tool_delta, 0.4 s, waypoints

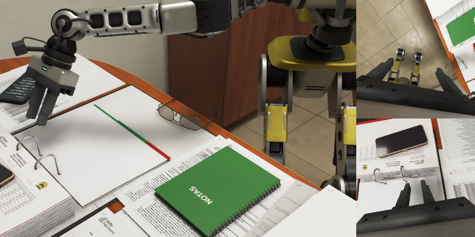R -304 499 727, -38 84 -39, -75 -3 66, 27. L 372 282 762, 0 100 0, -100 0 7, 110. Camera 1337, 0 57 82, 100 0 0

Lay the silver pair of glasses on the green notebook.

R468472452512490463499 L500500500
